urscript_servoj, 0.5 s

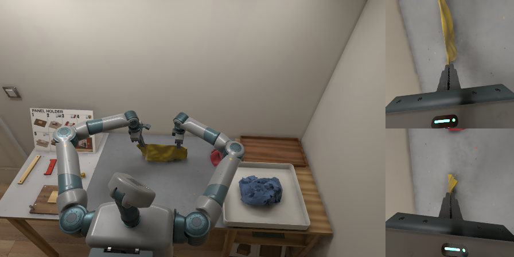R joints 90 28 -83 90 -94 88 -28, 692 -107 155, 14 10 -99, -99 1 -14, 3. L joints 101 29 -101 91 -85 76 -28, 690 121 154, 14 -9 -99, -99 -2 -14, 2. Torso joints 654. Base. Camera -354 -232 1349, 71 2 -70, 5 -100 2
servoj([1.5765, 0.4890, -1.4572, 1.5688, -1.6473, 1.5330, -0.4951]) # right
rq_move(250) # right
servoj([1.7682, 0.5103, -1.7620, 1.5869, -1.4816, 1.3213, -0.4953]) # left
rq_move(250) # left
set_torso([0.654])
set_base([0.000, 0.000, 0.0000])

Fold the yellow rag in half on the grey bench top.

servoj([1.5026, 0.6133, -1.5308, 2.0127, -1.9567, 1.4319, -0.1564]) # right
rq_move(244) # right
servoj([1.7428, 0.6175, -1.8503, 2.0281, -1.8882, 1.1989, -0.0735]) # left
rq_move(255) # left
set_torso([0.655])
set_base([0.000, 0.000, -0.0005])
